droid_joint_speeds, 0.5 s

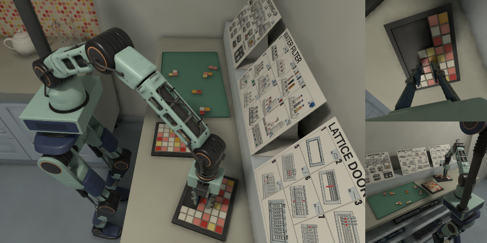R joints 30 55 0 72 0 53 76, 562 -310 41, 0 0 -100, 96 -27 0, 30. Torso joints 403. Base. Camera 515 -697 835, -4 69 -73, 100 7 1

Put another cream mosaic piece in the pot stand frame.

[0.00, -0.04, 0.00, 0.00, 0.00, 0.04, 0.00, 0.78, 0.000, 0.000, 0.000, 0.000]
